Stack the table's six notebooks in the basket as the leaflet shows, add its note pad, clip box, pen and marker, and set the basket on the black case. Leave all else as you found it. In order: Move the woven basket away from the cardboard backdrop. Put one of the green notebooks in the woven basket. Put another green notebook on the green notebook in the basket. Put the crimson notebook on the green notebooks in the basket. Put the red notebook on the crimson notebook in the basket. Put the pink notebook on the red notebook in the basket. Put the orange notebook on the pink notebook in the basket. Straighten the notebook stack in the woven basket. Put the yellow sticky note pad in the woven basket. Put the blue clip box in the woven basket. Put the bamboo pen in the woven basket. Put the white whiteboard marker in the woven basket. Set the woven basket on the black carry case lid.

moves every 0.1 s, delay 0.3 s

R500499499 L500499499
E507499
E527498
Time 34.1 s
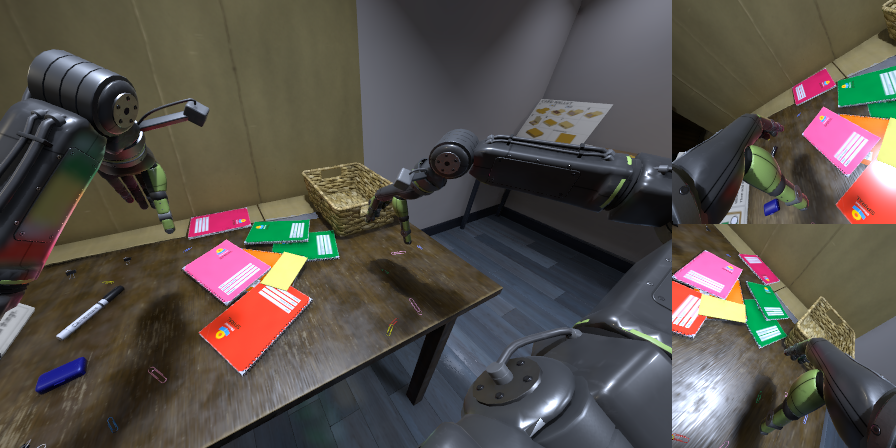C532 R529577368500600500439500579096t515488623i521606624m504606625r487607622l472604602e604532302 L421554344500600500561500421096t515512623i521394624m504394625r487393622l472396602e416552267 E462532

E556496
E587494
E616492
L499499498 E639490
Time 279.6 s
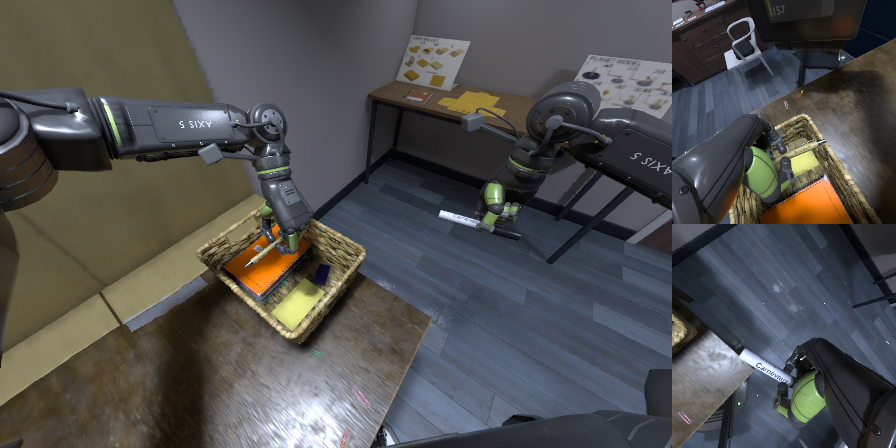C546 R568587328472581448538559571003t517533606i519558608m506545563r490543556l478542551e622546278 L469593324466594489425480563000t518465606i519445608m506456566r490458559l478460554e418526297 E492546

L499514499500497500500
L500529498500494500500
L499537498500491500500
L499538499500491500500m500500501
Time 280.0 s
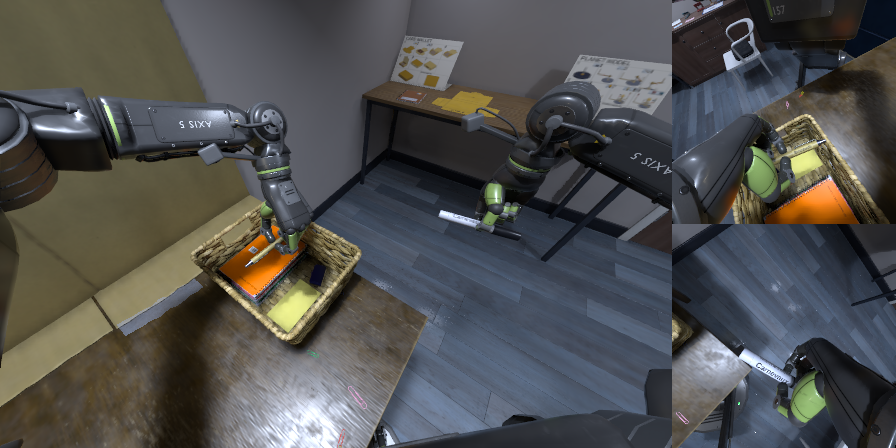C546 R568586328472581448538559571003t517533606i519558608m506545563r490543556l478542551e623546279 L469595324467594489424480562000t518465606i519445608m506456566r490458559l478460554e419527297 E492546

L498539499500491500500
L497540499500491500500i500504498m500500499r500500499
L498540499500491500500t501495498r500499499l501499499
L499540499500492500500m500500498r500499498
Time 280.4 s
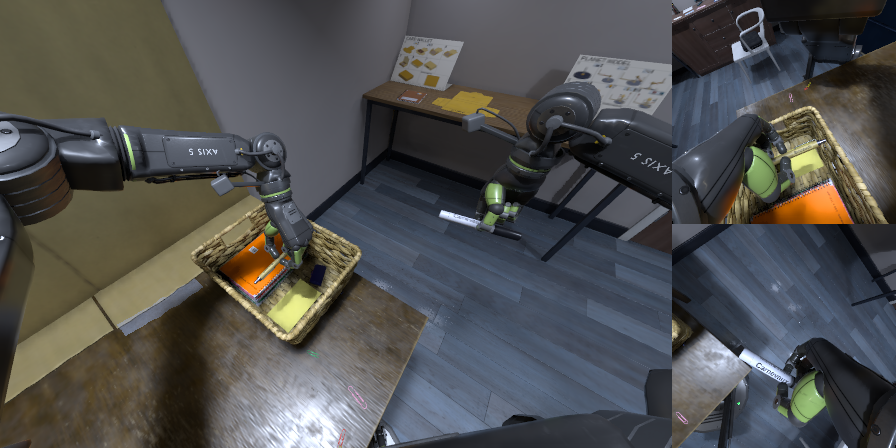C546 R568587328472581448538559571003t517533606i519558608m506545563r490543556l478542551e623546279 L469610324468593484418480553000t518465606i519445608m506456566r490458559l478460554e417535299 E492546

L499541499500494500500i501505497m500500498l500499498
L499541499500495500500i501504497r499499498
L500540498i501505497
L501537499501499500500i501504498
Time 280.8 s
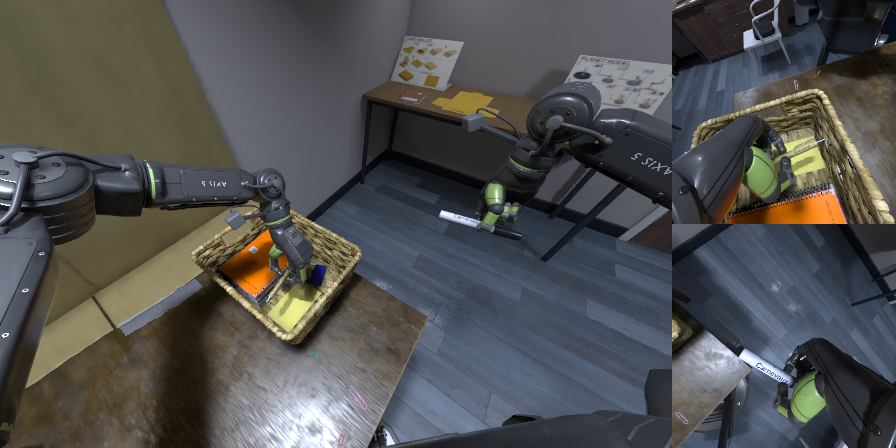C546 R568587328472581448538559571003t517533606i519558608m506545563r490543556l478542551e623546279 L469630324470593479411480542000t519465606i519445608m507456564r490458557l479459552e417546301 E492546

L501530499t500496498
L500522499t500497499i500503499m500500501r500501501l501500501e503521500
L499512498m500500502r500501502e499516499
Ll501501502e499506499
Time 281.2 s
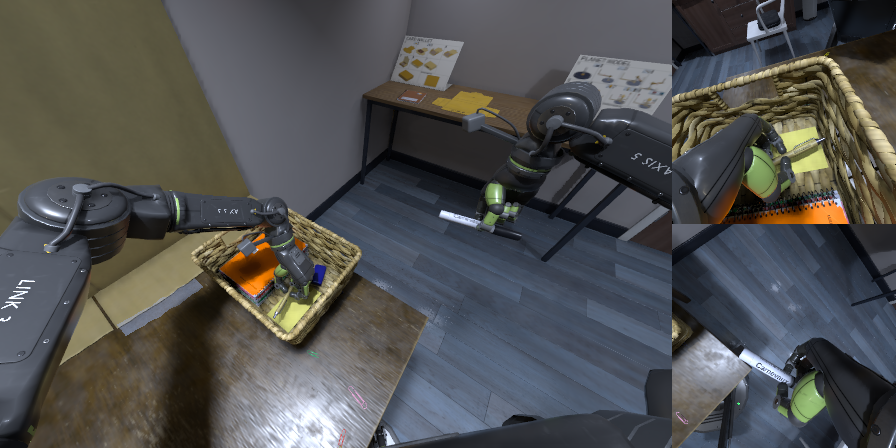C546 R568587328472581448538559571003t517533606i519558608m506545563r490543556l478542551e623546279 L469646323470593478410480539000t519465606i519445608m507456564r489457556l478459551e420556302 E492546

Lm500500502
hold
hold
Li501503498
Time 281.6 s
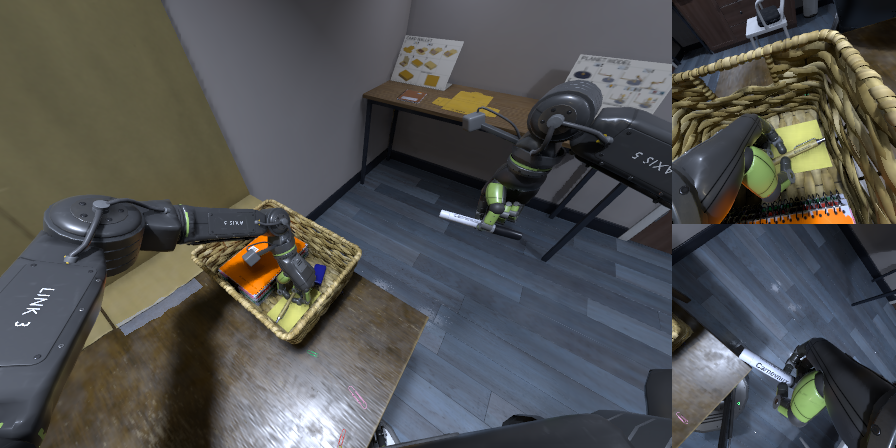C546 R568587328472581448538559571003t517533606i519558608m506545563r490543556l478542551e623546279 L469649323470593479410480539000t519465607i519445608m507456565r490458558l479459553e419560301 E492546

Lt500498499i500502499
Lt500501500i500500501
L500498500t500502500i500498500
Rt501503499i501493496 Lt500505500i499495499
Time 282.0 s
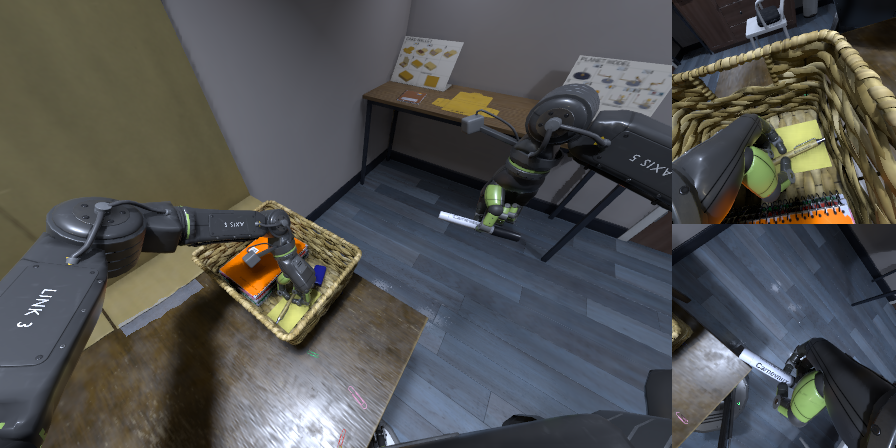C546 R568587328472581448538559571003t517533606i519558608m506545563r490543556l478542551e623546279 L469650323470593479410480539000t519465607i519445608m507456566r490458559l479459553e419560301 E492546

Lt500508501i499489499m500500502r500500502l500500501
L499499499t500504500i499491500r500502503
Lt499501500m500501505r500502504l500500502
Lm500501505r500502504
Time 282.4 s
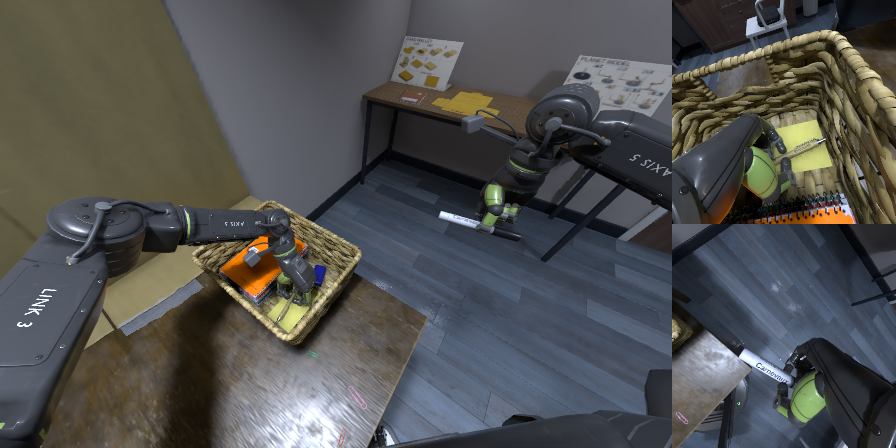C546 R568587328472581448538559571003t518533606i518558607m506545563r490543556l478542551e623546279 L469649323470593479410480539005t519469607i518442608m507456566r490458559l479459553e419560301 E492546

L499494499m500500505l500500502
L499483499r500500502
L499470499r500500502l500500502
L498459499
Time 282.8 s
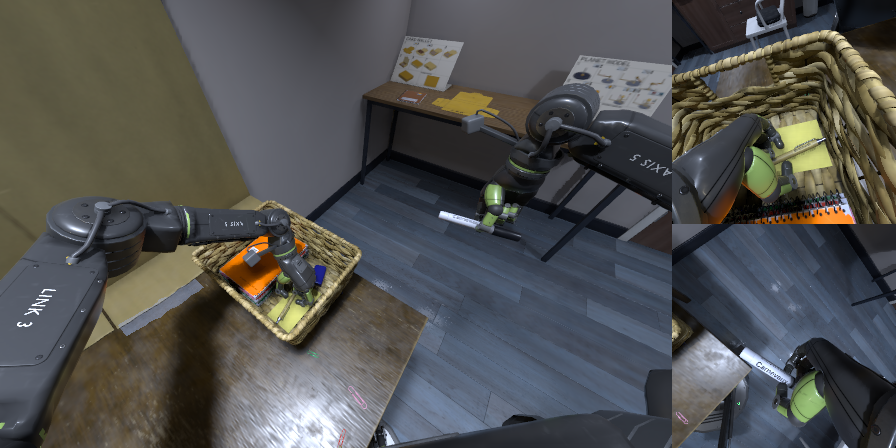C546 R568587328472581448538559571003t518533607i518558607m506545563r490543556l478542551e623546279 L469649323470593479410480539010t518471607i518435608m507457573r490460564l478460556e419560301 E492546

L498450500r500499501
L499445501l500500501
L500447501
L499454499
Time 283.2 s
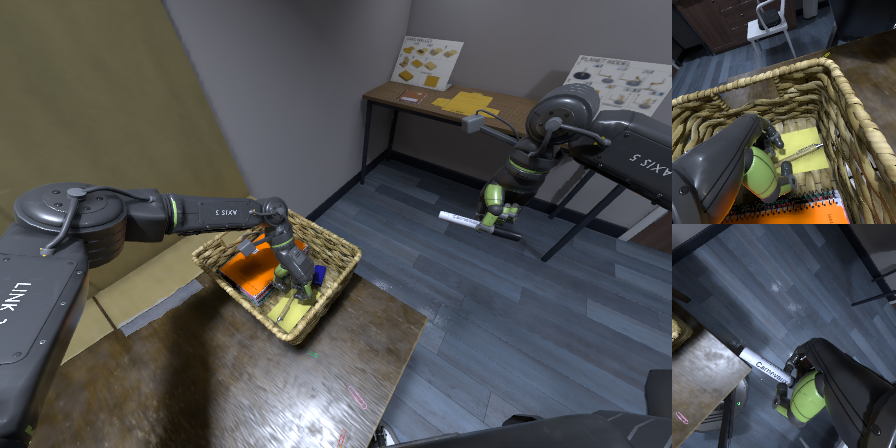C546 R568587328472581448538559571003t518533607i518558607m506545563r490543556l478542551e623546279 L469635323470593479410480539011t518471607i518435608m507456574r490460566l478460558e415549300 E492546

L499468498l501501501
L499485498
L499496499
hold
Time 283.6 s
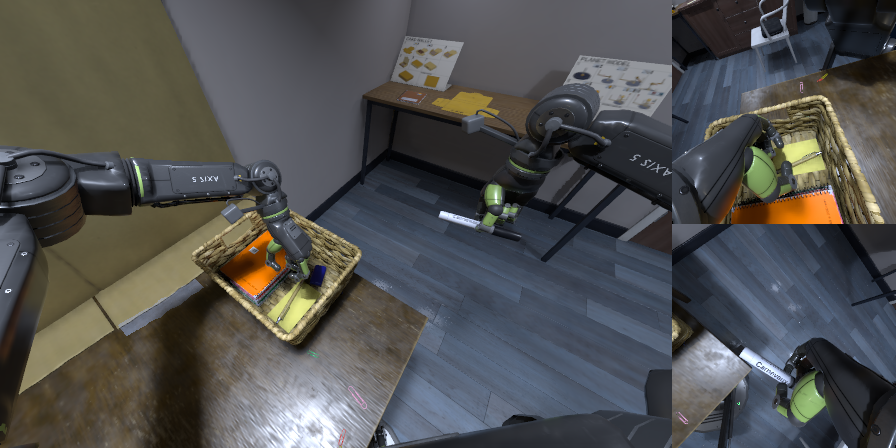C546 R568587328472581448538559571003t518533607i518558607m506545563r490543556l478542551e623546279 L469613324470593479410480539011t518471607i518435608m507456574r490459566l478460559e413538298 E492546

hold
hold
hold
L501500499
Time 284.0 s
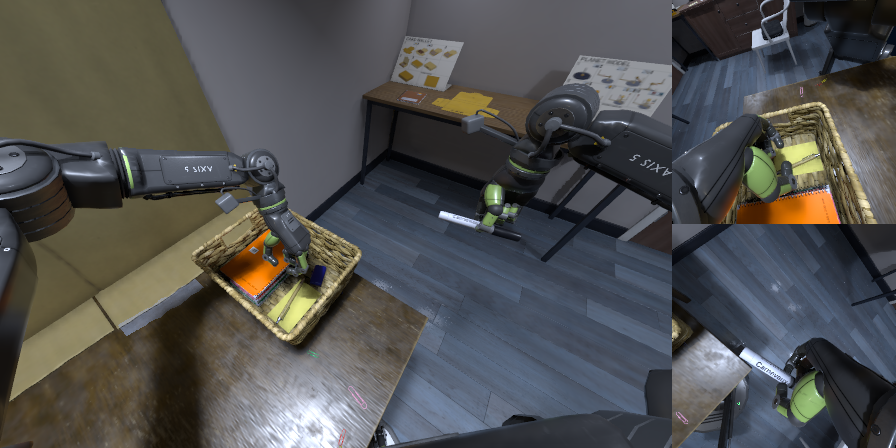C546 R568587328472581448538559571003t518533607i518558607m506545563r490543556l478542551e623546279 L469613324470593479410480539011t518471607i518435608m507456574r490459566l479460559e413538298 E492546

Rt500504497i501495497
hold
hold
R485502497502507499500 L486492494503507501500
R469505494504514497500 L471485488506515503500
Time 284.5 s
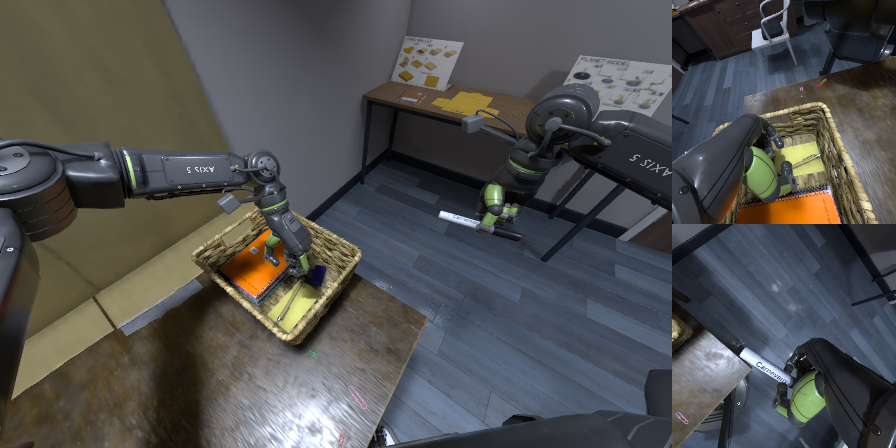C546 R568587328472581448538559571003t518533606i518558607m506545563r490543556l478542551e623546279 L469613324470593479410480539011t518471607i518435608m507456574r490459566l479460559e413538298 E492546

R453509493506520495500 L455481482509522504500
R443512493507524494500 L445479479511527504500
R437514493507527493500 L440476478513529503500e461475463
R435514494507529492500e450490552 L439475477513530502500e457479454
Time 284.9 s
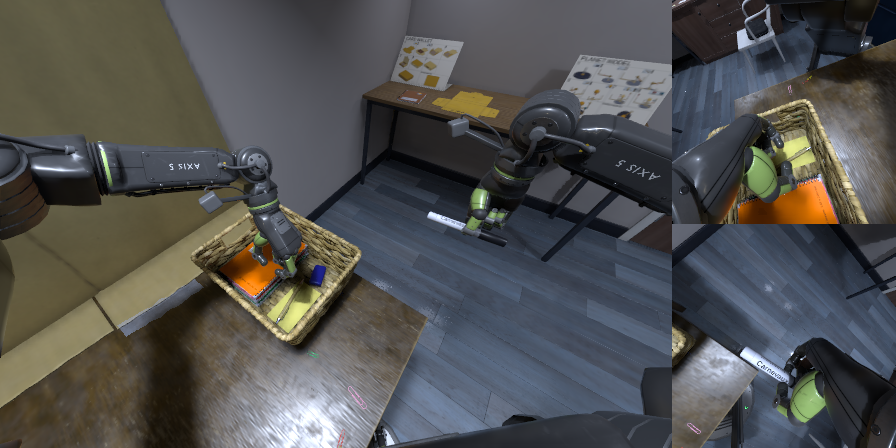C546 R553591327466585460556552564003t518533606i518558607m506545563r490543556l478542551e619546284 L455607319463593497424471558011t518471607i518434608m507456574r490459566l479460559e406532293 E492546

R435514493506529492500e438489553 L439475476513530501500e453488446
R436513492505529492500e427484548 L438476476513529500500e451499438
R437513492503529491500e418482540 L439477478513528499500
R436514492503529490500e410480530 L442478480513527498500
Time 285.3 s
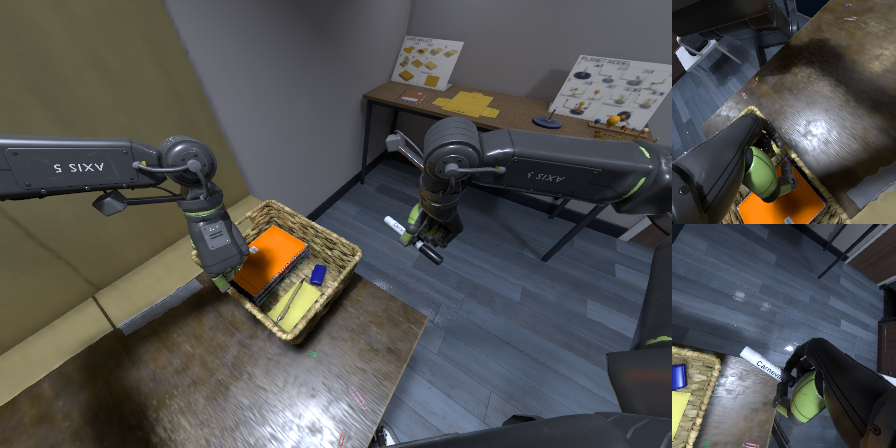C546 R526597325465592483583539540003t518534606i518558607m506545563r490543556l478542551e599541305 L430596311468589532455456578011t518471607i518434608m507456574r490459566l479460559e387524273 E492546

R436513492502529490500e408488520 L450482483510523498500
R436512492501529490500e411501510 L462486487507517498500
R438513493499528491500 L480492493504509499500
R441513493499526492500e424525495 L494497498
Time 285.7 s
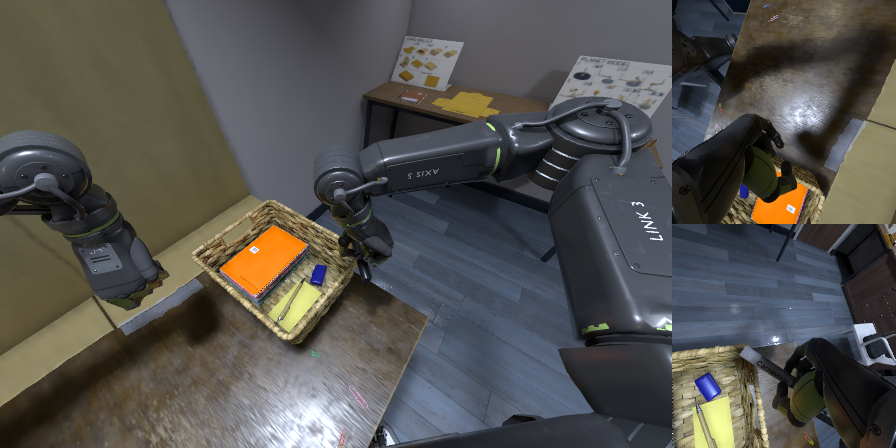C546 R503603323475597498596526506003t518534606i518558607m506545563r490543556l478542551e563534319 L410589305485583554480444580011t518471607i518434608m507456574r490459566l479460559e370532244 E492546

R453513496499521494500e441533493 L501498500
R467513497498515496500e459530492
R484507499499508498500e478515494
Re492506498
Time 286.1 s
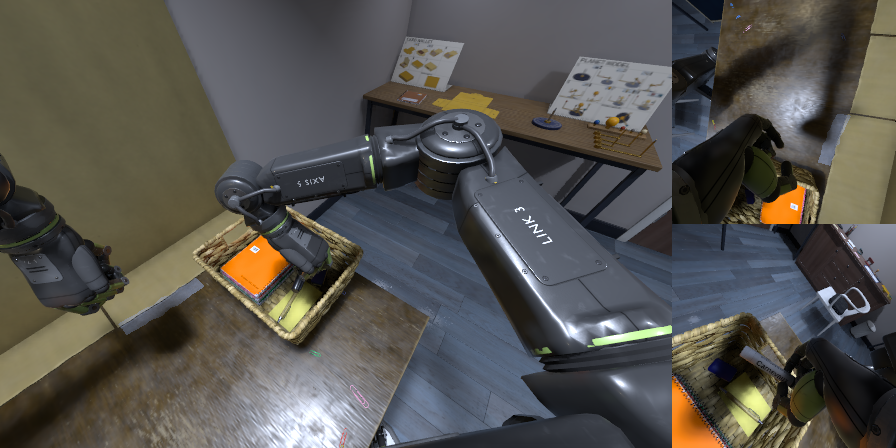C546 R479608321488599504594512469003t518534606i518558607m506545563r490543556l478542551e532543318 L405586304491581558486441580011t518471607i518434608m507456574r490459566l479460559e369536237 E492546

hold
hold
R501500499
hold
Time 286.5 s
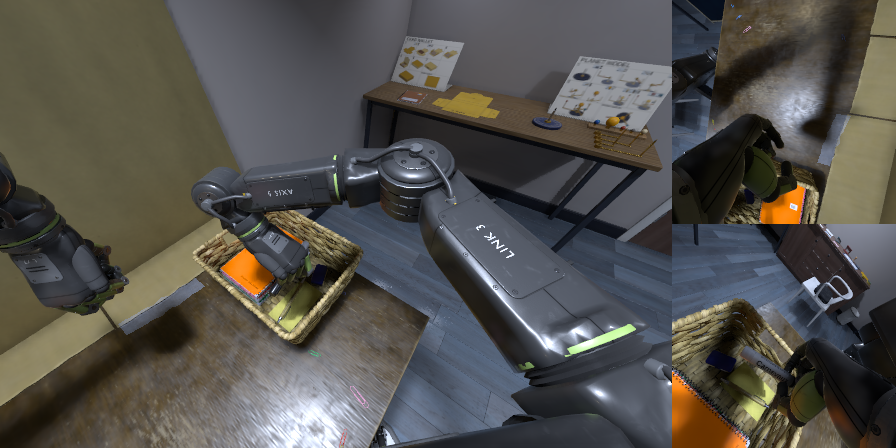C546 R474611321491600503592510462003t518534606i518558607m506545563r490543556l478542551e526548317 L405587304490581558486441580011t518471607i518434608m507456574r490459566l479460559e368536237 E492546

L502498499
hold
hold
hold
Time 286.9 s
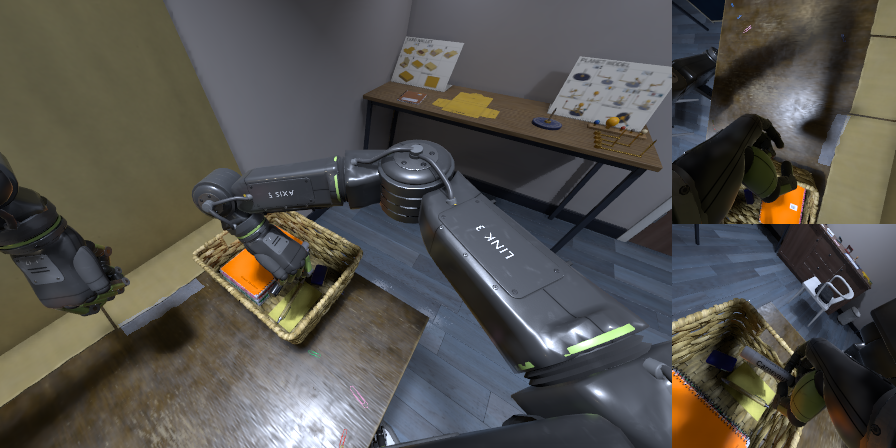C546 R474611320491600503592510463003t518534606i518558607m506545563r490543556l478542551e526548317 L405587304490581558485441580011t518471607i518434608m507456574r490459566l479460559e368536237 E492546

R502513500501498501500
R502528499501497501500e500525500 Le500502500
R501537499500497501500e499535499
R501538500500497501500e499535498
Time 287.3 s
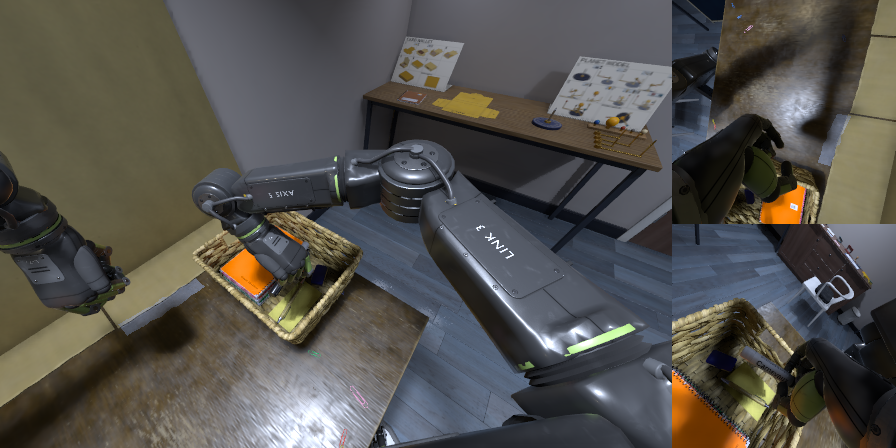C546 R474613321490599504593511464003t518534606i518558607m506545562r490543556l478542551e526549317 L406587304490581558486441580011t518471607i518434608m507456574r490459566l479460559e368536237 E492546

R501538500501497501500e499530496
R502538499501497501500e499531495 L501499499
R501536499e498529493
R502538499e497532491
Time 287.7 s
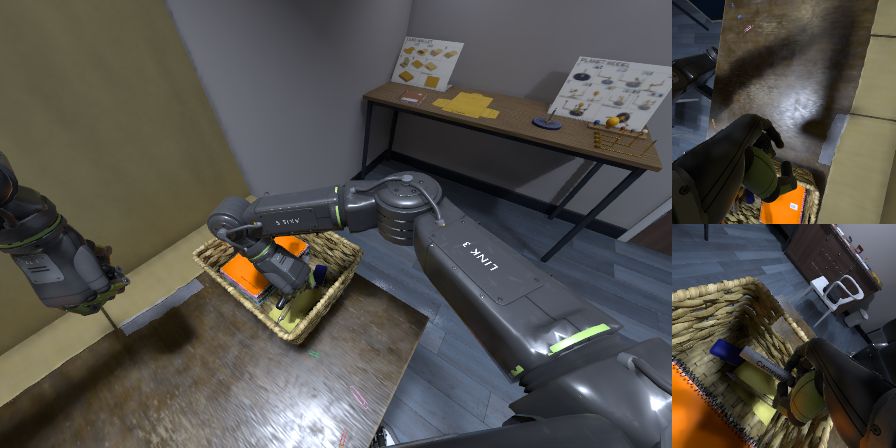C546 R475629321489599503594511468003t518534606i518558607m506545563r490543556l478542551e526563316 L406586304490581558485442580011t518471607i518434608m507456574r490459566l479460559e368536237 E492546

R501530499e497527491
R500522499e496519493
R500511499t499503499i501494497
hold
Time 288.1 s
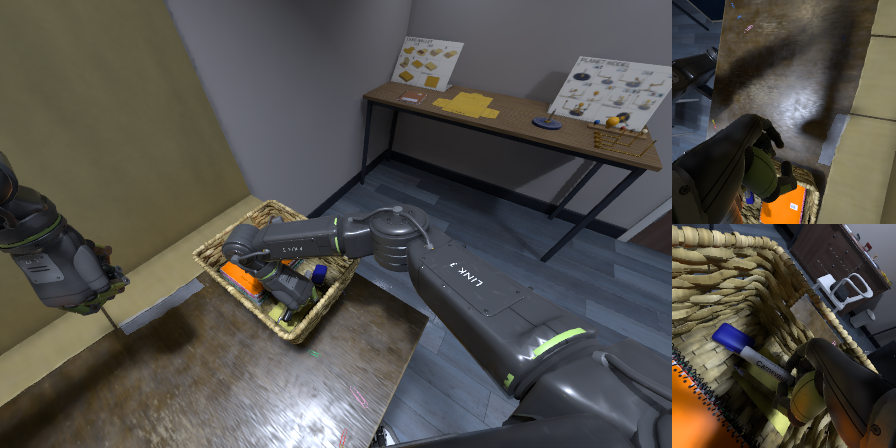C546 R475645321488599503594512469003t518534606i518558607m506545563r490543556l478542551e526576313 L405587304490581558486441580011t518471607i518434608m507456574r490459566l479460559e368536237 E492546

hold
hold
hold
hold
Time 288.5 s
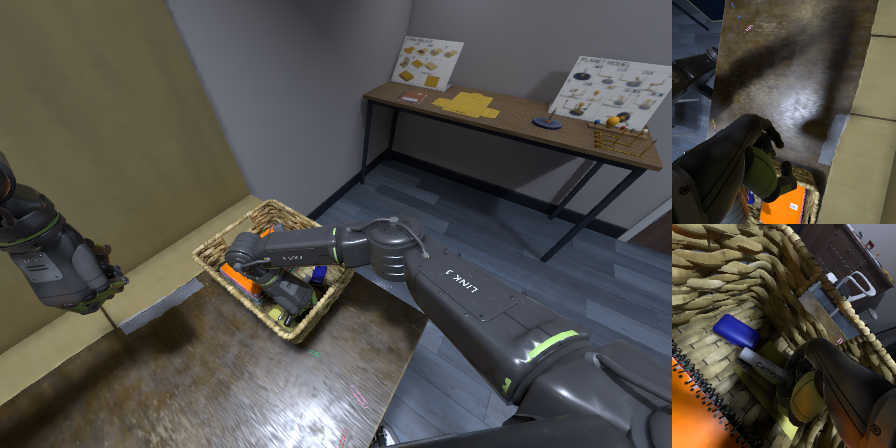C546 R474648321488599504594512469003t517533606i518558607m506545562r490543556l478542551e525578312 L406586304490581558486441580011t518471607i518434608m507456574r490459566l479460559e368536237 E492546

R502499499
R503499500
R503499500
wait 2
R499500498
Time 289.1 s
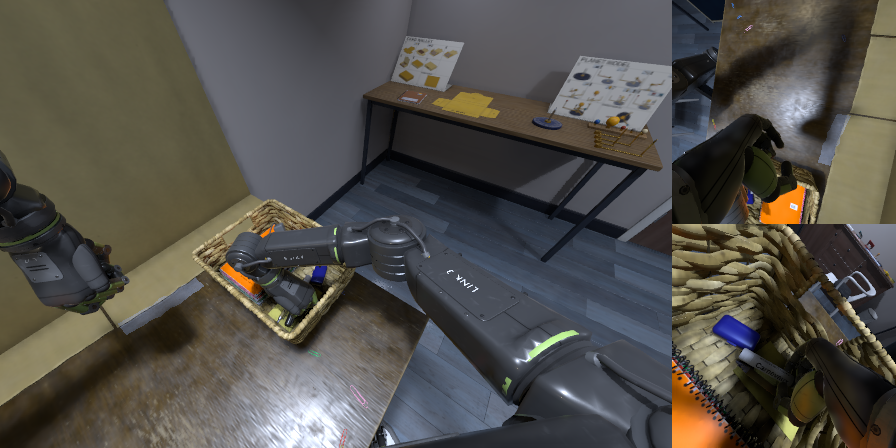C546 R475648321488599504594512469003t517533606i518558607m506545563r490543556l478542551e526578312 L405586304490581558486441580011t518471607i518434608m507456574r490459566l479460559e368536237 E492546

R498498497t500501499i500497499
R498490498t500499500i500501500
R499478500t500497501i500503500
R499463501t500495501i500504499
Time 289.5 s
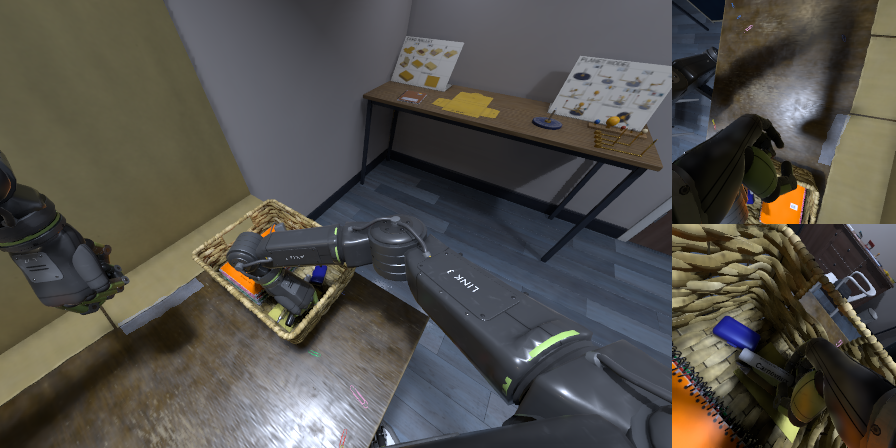C546 R475648321488599504594512469003t517533606i518558607m506545563r490543556l478542551e525578312 L405586304490581558486441580011t518471607i518434608m507456574r490459566l479460559e368536237 E492546

R498451502t500492500i499509500m500499504r500499502l500499502
R497445502m500498507r500498506l501497503e498467507
R497444502t500497499m500498507r500499504l501498505e497462505
R497449502m500500506r500497504l500499503e496459503
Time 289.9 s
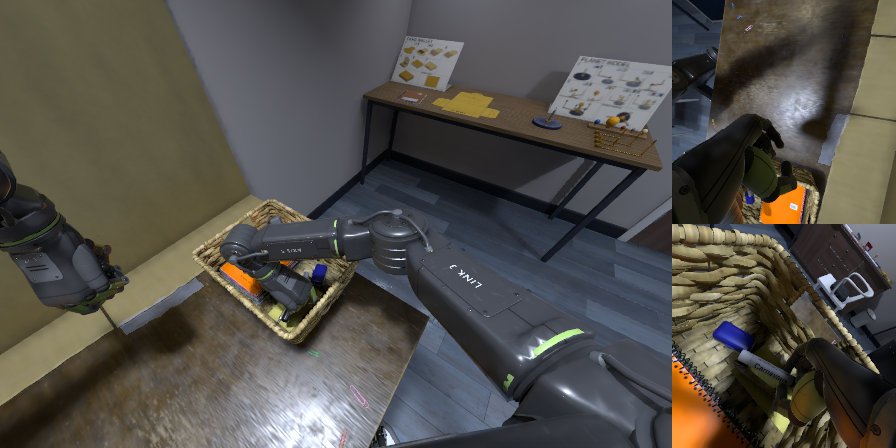C546 R473634321488599504594513469011t517528607i518564607m506544563r490543556l478541551e526570314 L405586304490581558485441580011t518471607i518434608m507456574r490459566l479460559e368536237 E492546

R498460501m500501505r500498504l500500502e496466501
R500478500l500500502
hold
Rm500500501r500500502l500500502
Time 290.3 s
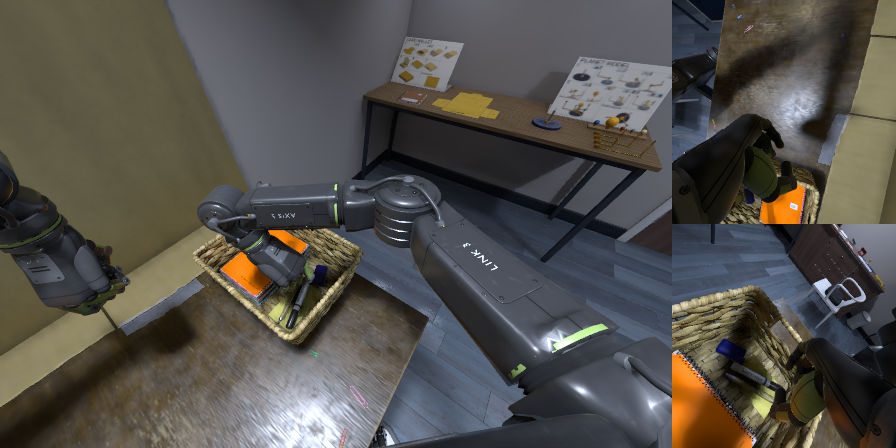C546 R472613322488599504594512469016t517525606i517569607m506543572r490540562l478539556e525555316 L405587304490581558486442580011t518471607i518434608m507456574r490459566l479460559e368536237 E492546

R501499499
Rr500501501l500500502
Rr500501501 Lt500503504i499496506m499500505r500501501
Lt500513513i499484515m499498521r500503512l501502505
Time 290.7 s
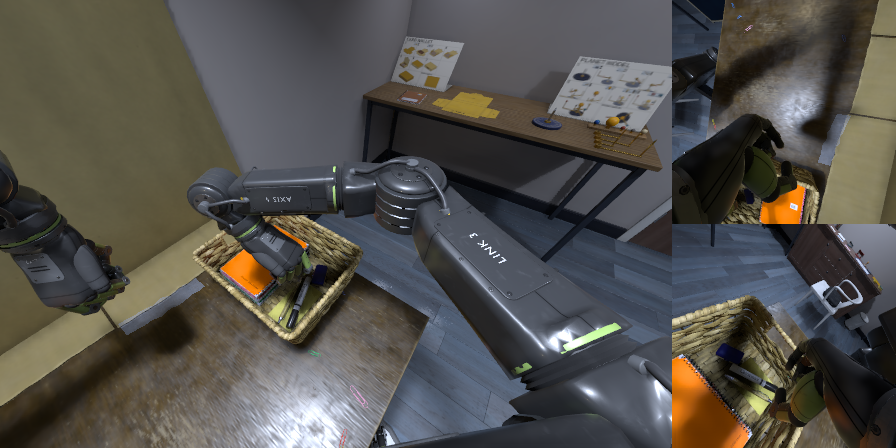C546 R472611322488599504594512469016t517525606i517569607m506543574r490539565l478539558e525554316 L405587304490581558486441580011t518471607i518434608m507456574r490459566l479460559e368536237 E492546

Lt502528517i501469516m498477542r498488541l501501525
Lt500531512i503468508m498445544r496456553l497477546
Lt499526504i505481502m499448528r498432539l491443540
Lt497514499m500465508l492440518
Lt497507498i502496499m500483500r501478500l495459496
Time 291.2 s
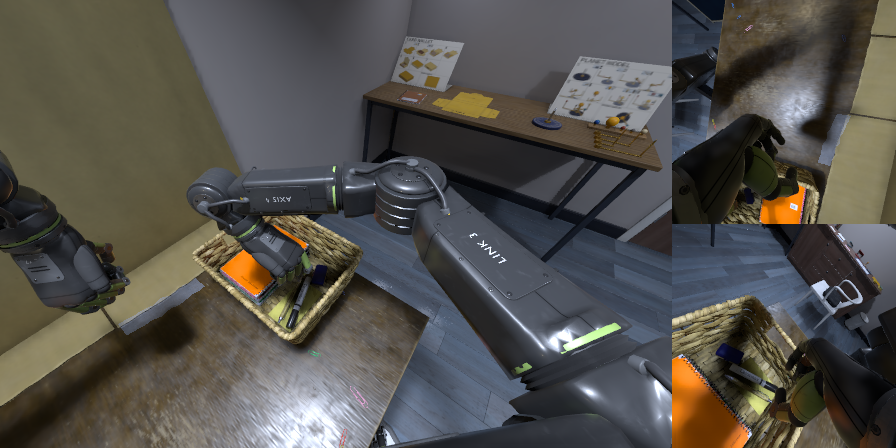C546 R472611322488599504594512469016t517525606i517569607m506543574r490540566l478539559e525554316 L405587304490581558486441580048t519491623i517409625m504446608r489458595l480464576e368536237 E492546

Lr500492499l501486494
Ll501492496
Ri500500501 Lt500501500
Rt500497506i499505508m500500507r500499502
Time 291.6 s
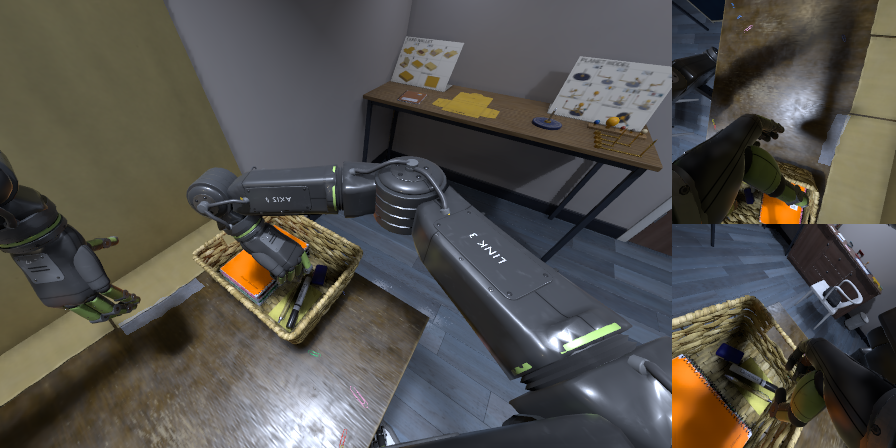C546 R472611322488599504594512469016t517525606i517569607m506543574r490540566l478539559e525554316 L406587304490581558486441580096t515511623i521395624m504395625r487397622l471400604e368536237 E492546

Rt501486515i500518516m499507527r500497515l501498509
Rt500476517i501530515m498533545r498515543l500504531
Rt499472511i503529507m498556541r497547553l496531547
Rt498477503i503516501m499549523r497561537l491561534
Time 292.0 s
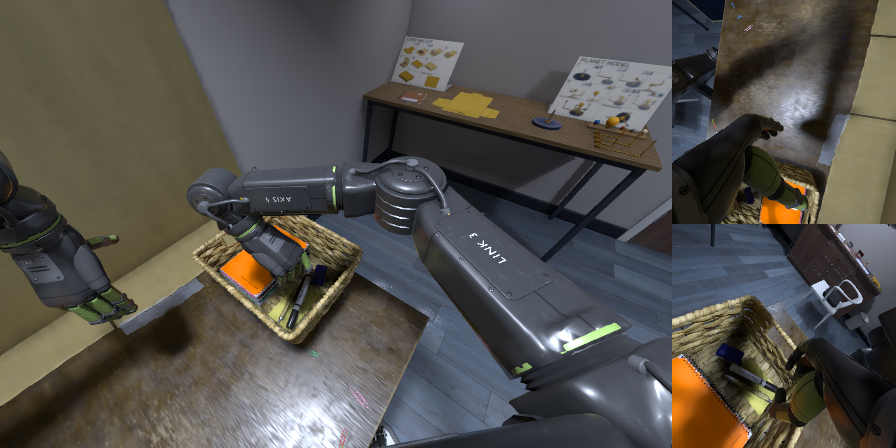C546 R472611322488599504594512469024t518520613i516576617m506543584r490538571l479538562e525554316 L406587304490581558486441580096t515512623i521394624m504394625r487393622l472395602e368536237 E492546

Rt498487499i503506499r500547512l492556512
Rt498494499m500514500l498532496
Rt499498499r500512498l501513494
hold
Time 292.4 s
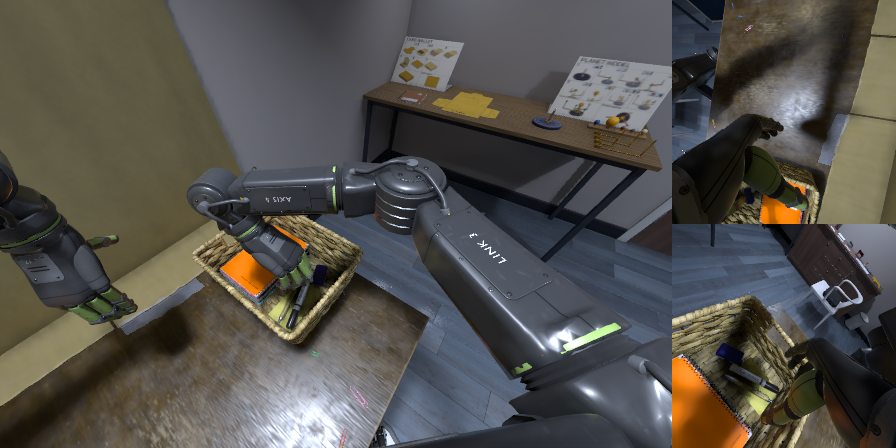C546 R472611322488599504594512469094t516491624i519605624m504596626r487589624l472582610e525554316 L406587304490581558486441580096t515512623i521394624m504394625r487393622l472395602e368536237 E492546

Rl501504498
Rr500502500
R505497504501499500500t500513502i500492501m500491500r500490500l500491504 L505500504499503501500t500486501i500514501m500509500r500510500l500507504
R514492516503496501500t500515502i500489501m500488500r500488500l500492504 L514503515498509503500t500484501i500517501m500512500r500512500l500509505
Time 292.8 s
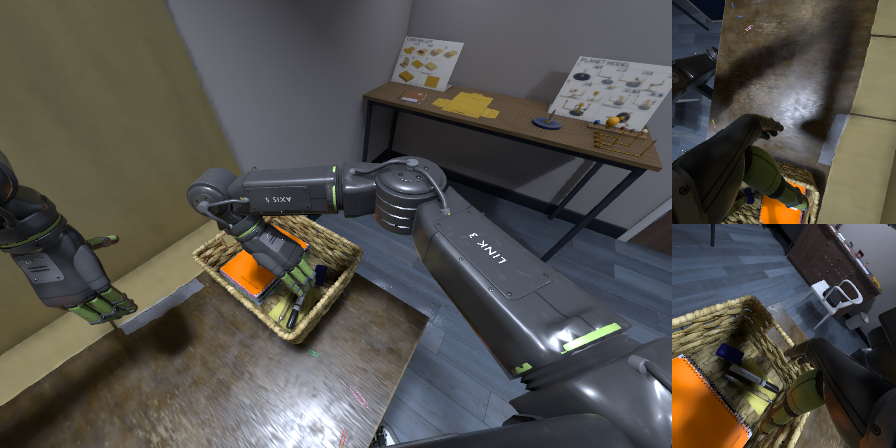C546 R472611322488599504594512469096t515488623i521603625m504606626r487606622l472602604e525554316 L405587304490581558486441580096t515512623i521394624m504394625r487393622l472395602e368536237 E492546

R524487530505492501500t500513501i500492500m500489500r500488500 L526505529496516505500m500512500r500511499l500509504
R533483541507488502500i500496498m500496500r500495500l500495502 L538507540495522507500i500504500m500505500r500509500l500505502
R538482548509486502500i500502499m500495500r500495500e534465505 L544509547495526509500m500505500r500505500l500502501e539475567
R541486552510485502500i500498500e536461502 L546511549495527510500m500504500r500503500l500502501e547481567
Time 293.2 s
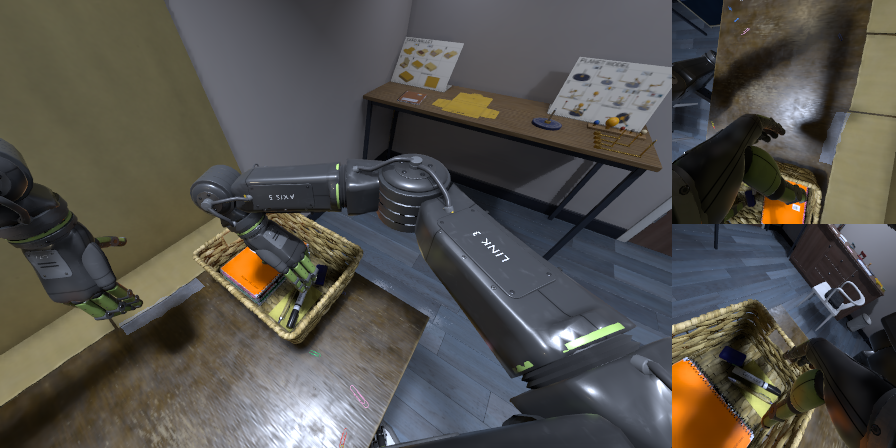C546 R477608329487599507596514476077t515501625i521592627m504595626r487595622l472596606e531551319 L411588311494583556498444583075t515497624i521410625m504405625r487404622l472404606e372530248 E492546

R543489554510484503500t500495500i500496500e540474501 L546511548497527511500l500503501
R543492555510484504500t500497500i500500499m500498500 L546511548498528511500
R544495556510484504500t500507500i500501500 L546511548499528511500
R544498557510483505500t501521499i500495501m500496500 L545510549501528512500l501502501
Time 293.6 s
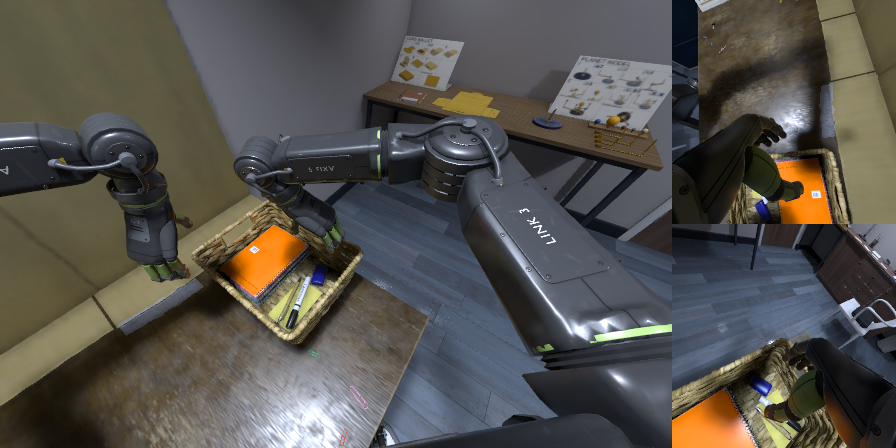C546 R491603348482597516598519497072t515504625i521591626m504591626r487590622l472592608e546538320 L427593328502587550533452581071t515496624i521410625m504410625r487410622l472407608e391522276 E492546

R544502556509483506500t501530497i500487501m500493499 L544511549503527512500
R544505555509484506500t500495499i500499499m500501499 L545511549504527511500l500501500
R541508552509485506500m500503500 L543510547504525510500l500499500e554513523
R535512546508486506500e525521497 L537508543505522509500
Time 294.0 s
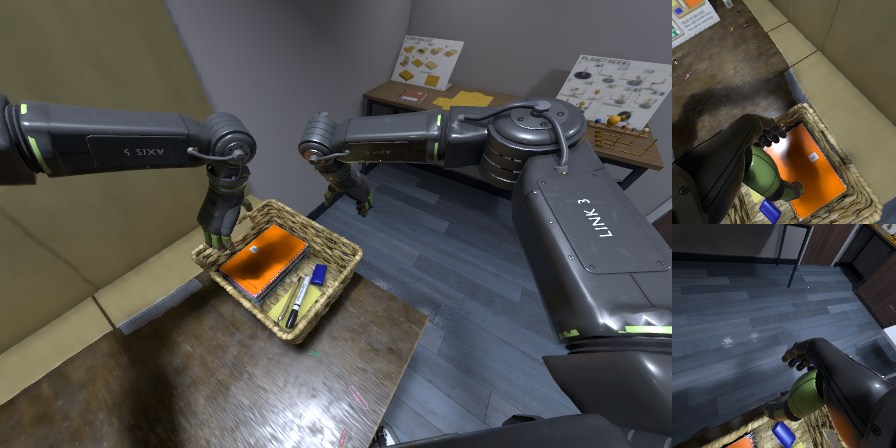C546 R508601374470593523594525524058t515515625i521587626m504588626r487590622l472592608e566537319 L447598349507588547570462560071t515496624i521410625m504411625r487410622l472409608e415525294 E492546

R526513535506489504500t500492500i500503500 L527505534505517507500
R513509517503495502500 L513502517503509503500
Rt500499500
hold
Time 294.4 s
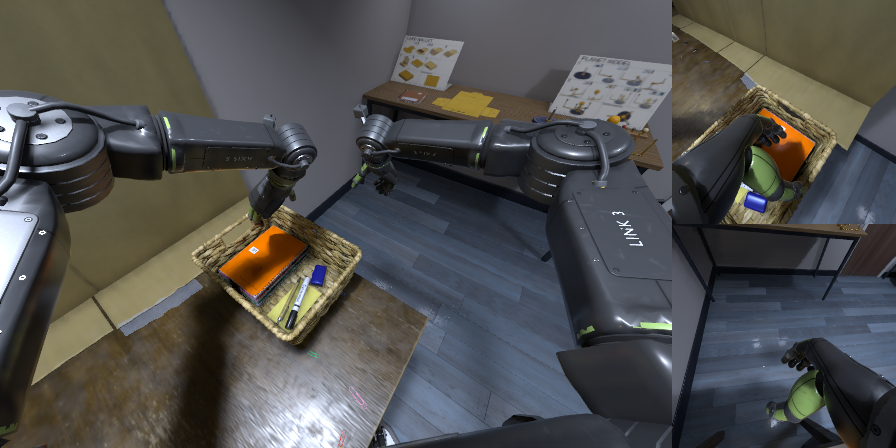C546 R525606396456587524583528548068t515505624i521589625m504589625r487590622l472592608e576544317 L465603370512587548592472528071t515496624i521410625m504411625r487410622l473410609e434531302 E492546

L497498498501500500500
L499499499
hold
hold
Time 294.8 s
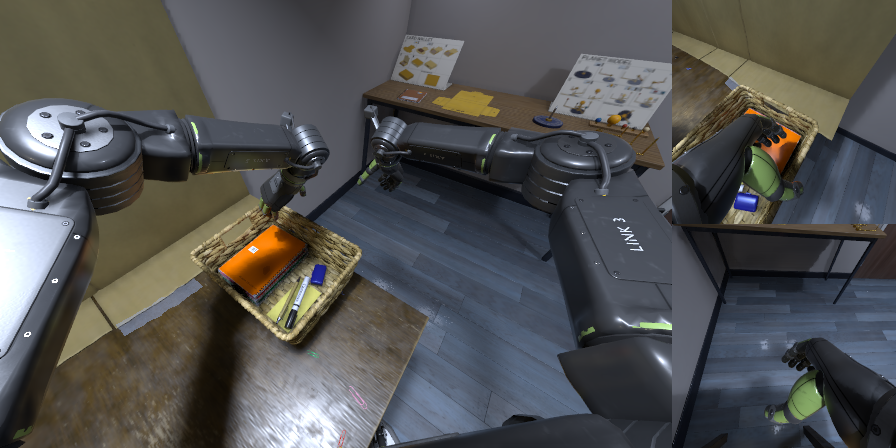C546 R526607398456586525582528549070t515504624i521589625m504589625r487590622l472592608e577545317 L466602372512586549593472526071t515496624i521410625m504411625r487410622l473410609e436532302 E492546

R498499498 L498499499
hold
hold
hold
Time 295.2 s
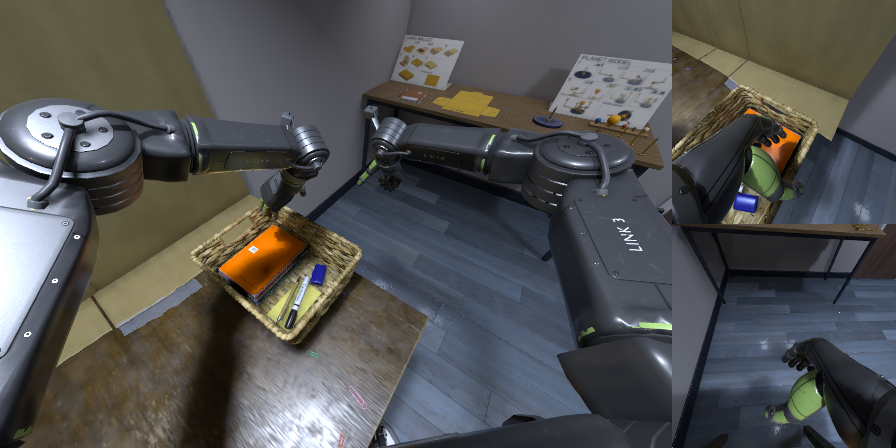C546 R526607398456586525582528549070t515504624i521589625m504589625r487590622l472592608e577545317 L466603372512586549593473525071t515496624i521410625m504411625r487410622l473410609e435532302 E492546

R499499499 L499499499
B498497505
B493493517
B488487532
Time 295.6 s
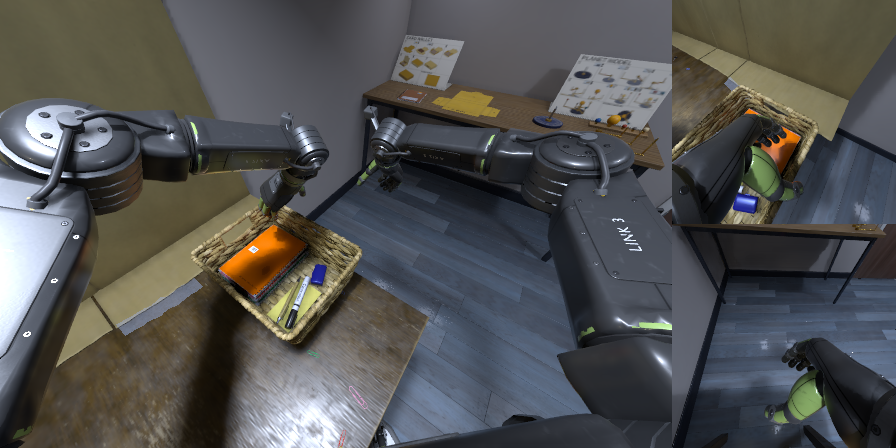C546 R525607398456586525582528549070t515504624i521589625m504589625r487590622l472592608e577545317 L466603372512586549593472525071t515496624i521410625m504411625r487410622l473410609e435532302 E492546

B483481546
B479476557
B476472567
B474470572
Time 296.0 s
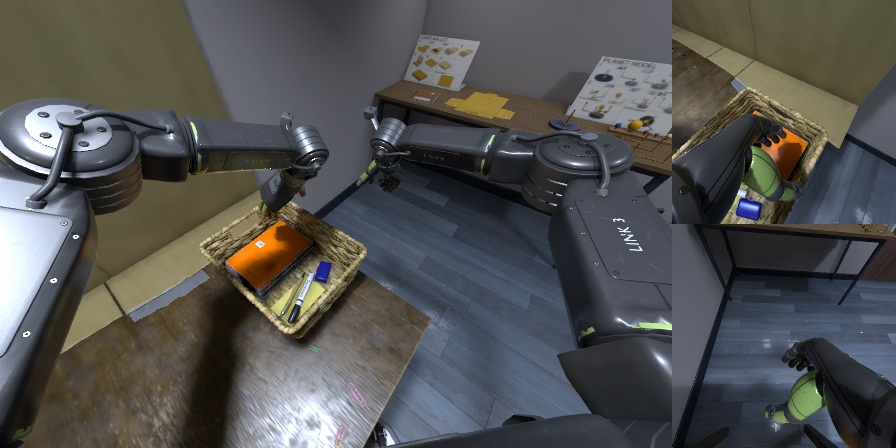C546 R526607397456586525582528549070t515504624i521589625m504589625r487590622l472592608e578545316 L466603371512586549593472526071t515496624i521410625m504411625r487410622l473410609e436531304 E492546

B473469574
B474470572
B476471568
B478474562
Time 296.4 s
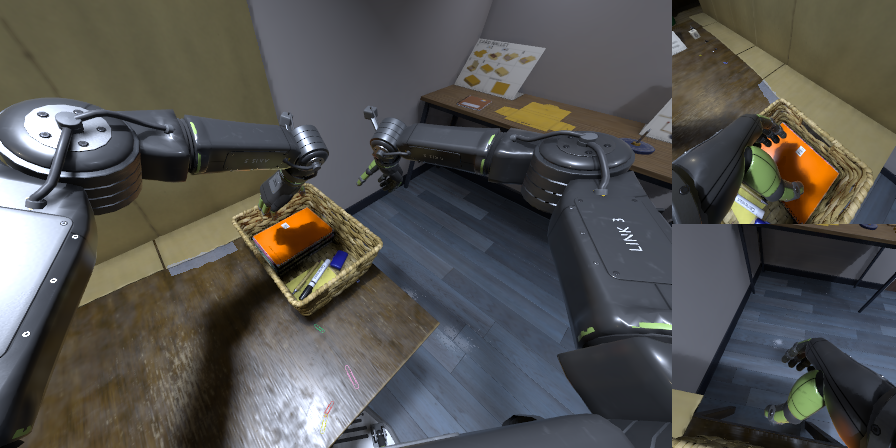C546 R525607398456586525582528549070t515504624i521589625m504589625r487590622l472592608e577545317 L466603372512586549593472525071t515496624i521410625m504411625r487410622l473410609e435532302 E492546

B482479552
B486484539
B491490525
B496496511
